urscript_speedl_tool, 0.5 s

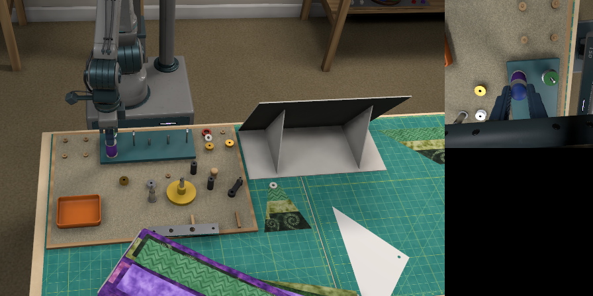R -207 1119 1022, 0 100 0, -17 0 99, 24. Base. Camera 1223, 7 74 67, 100 -9 0

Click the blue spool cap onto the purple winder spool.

speedl(in_tool([-0.001, 0.001, 0.007, 0.00, 0.00, 0.00]), a=5)
rq_move(205)
set_base([0.000, 0.000, 0.000])
